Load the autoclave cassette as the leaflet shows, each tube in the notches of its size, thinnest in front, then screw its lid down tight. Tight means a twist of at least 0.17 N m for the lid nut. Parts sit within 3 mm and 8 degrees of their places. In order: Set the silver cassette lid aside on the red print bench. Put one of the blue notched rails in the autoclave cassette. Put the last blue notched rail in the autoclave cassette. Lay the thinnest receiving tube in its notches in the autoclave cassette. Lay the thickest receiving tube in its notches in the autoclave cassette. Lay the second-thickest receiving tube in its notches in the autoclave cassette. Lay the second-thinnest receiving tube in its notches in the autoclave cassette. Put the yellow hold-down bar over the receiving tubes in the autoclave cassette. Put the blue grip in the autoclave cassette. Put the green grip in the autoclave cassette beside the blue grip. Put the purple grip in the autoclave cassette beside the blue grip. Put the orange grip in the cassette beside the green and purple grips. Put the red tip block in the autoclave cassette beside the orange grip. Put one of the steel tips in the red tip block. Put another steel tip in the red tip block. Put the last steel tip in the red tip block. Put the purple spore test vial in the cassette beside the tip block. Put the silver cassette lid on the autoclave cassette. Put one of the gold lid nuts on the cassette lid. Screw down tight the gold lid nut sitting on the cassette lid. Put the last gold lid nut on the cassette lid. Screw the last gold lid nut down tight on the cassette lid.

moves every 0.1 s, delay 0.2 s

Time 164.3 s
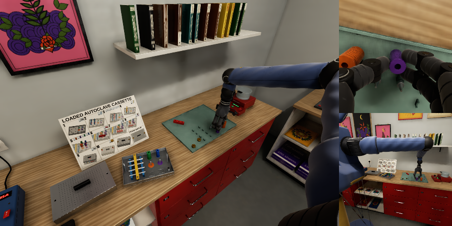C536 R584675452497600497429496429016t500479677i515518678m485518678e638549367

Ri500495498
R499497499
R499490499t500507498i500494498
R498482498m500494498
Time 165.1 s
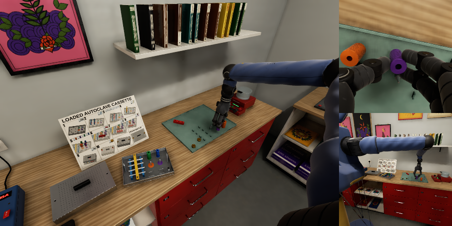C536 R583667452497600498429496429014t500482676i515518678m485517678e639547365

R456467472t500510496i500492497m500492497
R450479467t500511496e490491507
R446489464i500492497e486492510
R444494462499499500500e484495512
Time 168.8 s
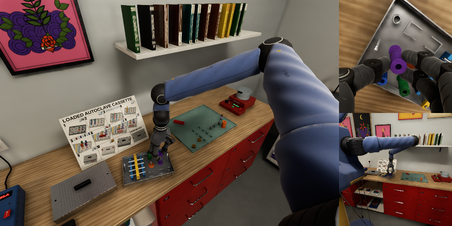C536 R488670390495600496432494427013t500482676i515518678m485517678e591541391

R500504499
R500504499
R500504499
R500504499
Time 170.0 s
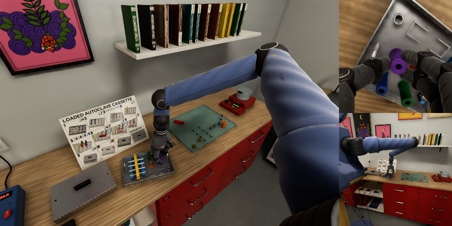C536 R488676390495600496432494427013t500482676i515518678m485517678e590545391

Rt500505498i500495498m500496499
Rt500499500i500499500m500499500
Rt500498500i500501500m500501500
Rt500498500i500503500m500503500
Rt500497500i500504500m500503500
hold
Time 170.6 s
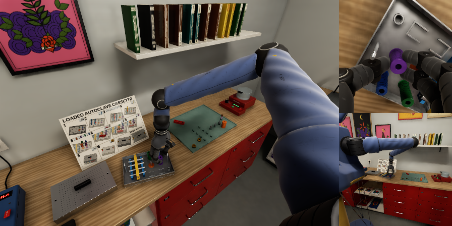C536 R489676390495600496432494427016t500480676i515520678m485518678e590545392

Rm500502500
Ri500499500
hold
R499498498
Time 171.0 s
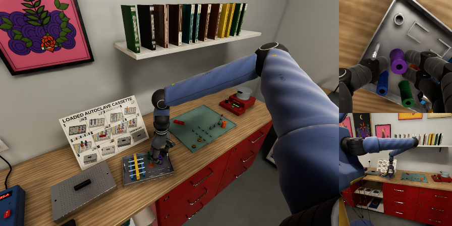C536 R489676390495600496432494427022t500478676i515523678m485521678e590545391

R499493499t500499500
R499484499
R503475502t500499500i500501500e508486496
R510469506t500499500e515482493
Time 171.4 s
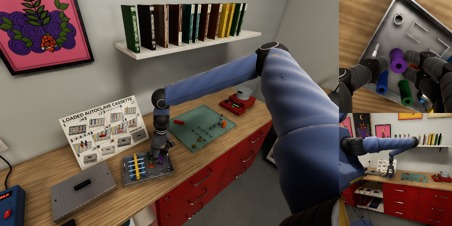C536 R488675390495600496432494427022t500477676i515522678m485522678e590544391

R523471514t500494500i500506500m500506500e527485489
R538477524t500494500e540491484
R549485532e543498482
R553492536500501499500i500502500e541501482
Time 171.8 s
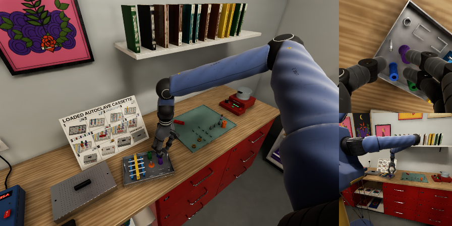C536 R496663394495600496432494427029t500474676i515525678m485525678e597538389

R553495538e538501482
R553497537e535503482
R554496536e533504482
R556497536501501498500e530503483
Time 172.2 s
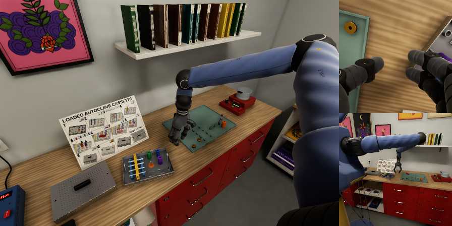C536 R517661410495600496431493428035t500471676i515528678m485528678e615537381

R555498535e525504485
R553498536e519505488
R553498537501501498500e516506490
R554498538e514505491
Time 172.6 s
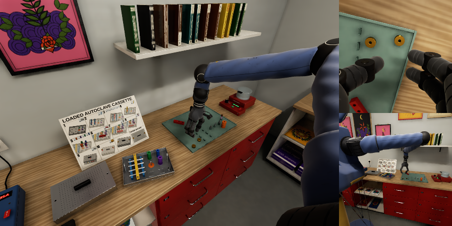C536 R540660426496600496431494428035t500471676i515528678m485528678e628538373

R554500538e509503494
R554501539e506503496
R554501537502501498500e502504499
R554499536e501504500
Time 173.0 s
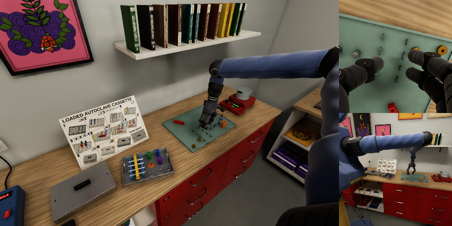C536 R563660442496600496430495429035t500471676i515528678m485528678e634539369

R551499533e498503502
R546500530e494503505
R538503526
R529505521
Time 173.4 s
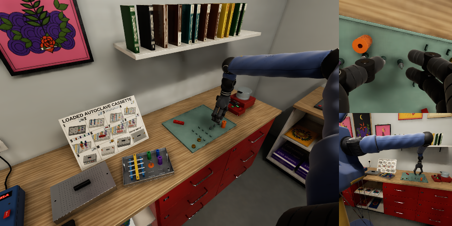C536 R585661457497600496429495429035t500471676i515528678m485528678e635540368

R520508513
R511508507
R504506502
R500502499
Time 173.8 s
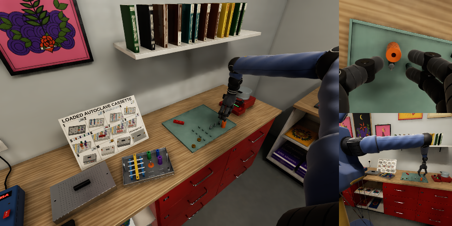C536 R597664465498600497429496429035t500471676i515528678m485528678e633542369

hold
hold
hold
hold
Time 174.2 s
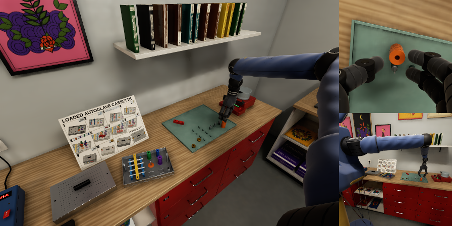C536 R597666466498600497429497429035t500471676i515528678m485528678e633543370

R499506498
R498514497
R498517497e496517505
R498514498e497517504
R500511498
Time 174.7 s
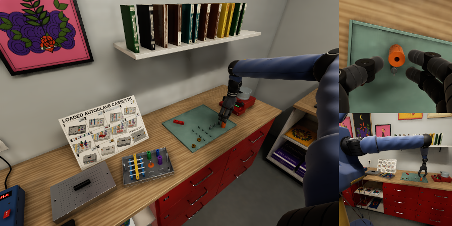C536 R597669466498600497429497429035t500471676i515528678m485528678e633544370

R500507498
R500503498
hold
hold
